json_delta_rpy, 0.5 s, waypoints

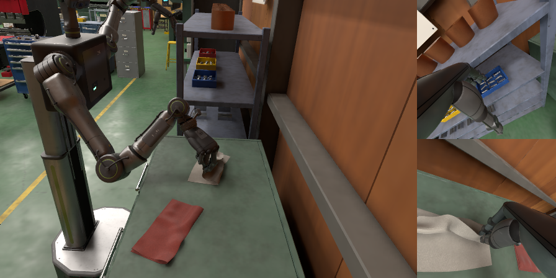R 684 -422 1129, 4 -3 -100, 82 -57 5, 0, tips 18 48 149, 28 59 149, 9 59 150, -12 51 67, -26 50 60. L 401 408 1497, 0 0 -100, -100 0 0, 114, tips 18 13 147, 25 -124 148, 5 -125 149, -15 -125 145, -33 -123 122. Camera 681 -1287 1707, 0 88 -47, 100 2 5

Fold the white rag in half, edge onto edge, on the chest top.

{"right": {"position": {"x": -34.1, "y": -18.9, "z": -1.8}, "rotation": {"roll": -9.3, "pitch": -13.0, "yaw": 12.6}, "thumb": {"thumb_x": 2.9, "thumb_y": 28.5, "thumb_z": -11.4}, "index": {"index_x": -4.0, "index_y": -13.1, "index_z": -5.0}, "middle": {"middle_x": -2.7, "middle_y": -13.1, "middle_z": -7.7}, "ring": {"ring_x": -0.2, "ring_y": 0.3, "ring_z": -0.2}, "little": {"little_x": 0.6, "little_y": -0.3, "little_z": 0.1}}, "left": {"position": {"x": -0.9, "y": -0.3, "z": 0.3}, "rotation": {"roll": 0.0, "pitch": -0.1, "yaw": 0.0}, "thumb": {"thumb_x": 0.0, "thumb_y": -0.1, "thumb_z": 0.0}}}
